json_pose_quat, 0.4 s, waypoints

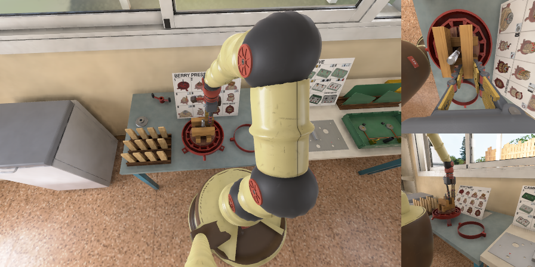R 472 -64 960, 0 0 -100, 95 -31 0, 25. Base. Camera 36 166 1707, 44 -18 -88, -38 -93 0
{"arm": {"position": [0.472, -0.064, 0.960], "rotation": [0.002, 0.810, 0.586, 0.000], "gripper": 0.025}, "base": [0.000, 0.000, 0.000]}

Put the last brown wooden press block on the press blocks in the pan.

{"arm": {"position": [0.474, -0.064, 0.953], "rotation": [0.002, 0.810, 0.586, 0.001], "gripper": 0.001}}
